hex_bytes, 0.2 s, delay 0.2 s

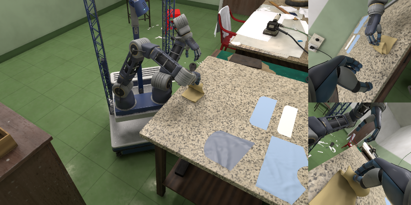R 207 778 1003, 17 95 25, 53 -30 79, 0, tips 13 37 102, 17 48 105, 4 47 105, -10 41 102. L 209 704 1166, 0 100 0, -73 0 69, 46, tips 13 -10 105, 18 -68 105, 3 -69 105, -11 -69 102. Camera 1602, -2 68 74, 100 3 0

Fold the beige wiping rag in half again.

8167798497DF806805FFF8008008008008008008008008008008008008018008008008008006B5800800800800800800800800800800800800
